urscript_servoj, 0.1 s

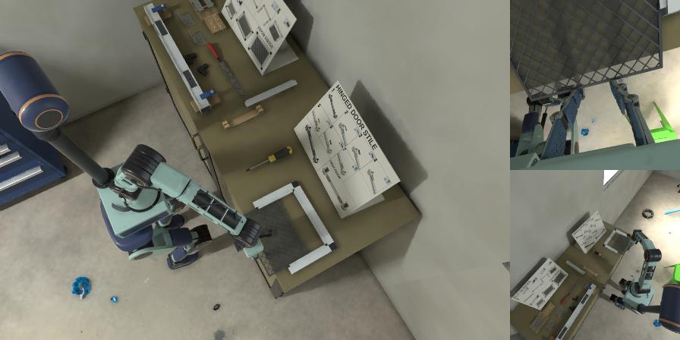R joints 51 23 -5 100 2 57 -56, 311 -392 19, 0 0 -100, -1 -100 0, 60. Torso joints 304. Base. Camera 234 -600 1355, 16 33 -93, 88 -47 -1
servoj([0.8878, 0.3944, -0.0803, 1.7537, 0.0409, 0.9929, -0.9729])
rq_move(145)
set_torso([0.304])
set_base([0.000, 0.000, 0.0000])

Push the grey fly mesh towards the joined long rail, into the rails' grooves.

servoj([0.8594, 0.4220, -0.0735, 1.7042, 0.0399, 1.0139, -0.9365])
set_base([0.000, 0.000, 0.0003])
